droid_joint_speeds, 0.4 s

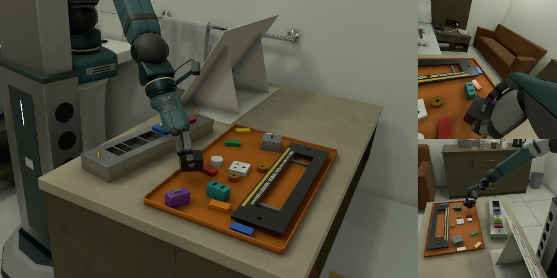R joints 109 42 89 8 29, -139 -653 69, 24 -21 -95, -67 -74 0, 24, tips 15 19 124, 15 73 125, 7 44 63. Torso joints 559. Base. Camera -727 -1156 475, 72 55 -43, 63 -77 6

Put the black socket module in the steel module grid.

[-0.07, -0.31, 0.38, -0.03, -0.17, 0.90, 0.000, 0.000, 0.000, 0.000, 0.000, 0.000, 0.000, 0.000, 0.000, 0.000, 0.000, 0.000, 0.000]
